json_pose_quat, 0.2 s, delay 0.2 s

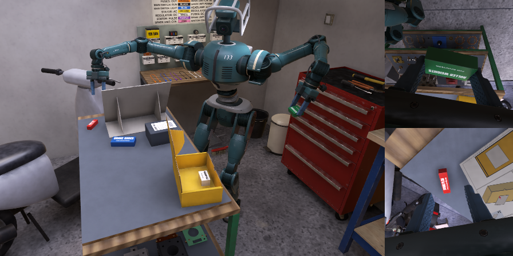R 525 -529 1025, 29 16 -94, -49 87 0, 48. L 182 463 1052, 22 -27 -94, 77 64 0, 67. Base. Camera 1422 689 1596, -73 -48 -49, -55 83 1
{"right": {"position": [0.525, -0.529, 1.025], "rotation": [0.161, -0.247, 0.955, 0.043], "gripper": 0.048}, "left": {"position": [0.182, 0.463, 1.052], "rotation": [0.157, 0.420, 0.890, -0.076], "gripper": 0.067}, "base": [0.000, 0.000, 0.000]}

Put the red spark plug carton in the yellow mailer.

{"right": {"position": [0.562, -0.524, 0.980], "rotation": [0.175, -0.228, 0.957, 0.044]}, "left": {"gripper": 0.062}}
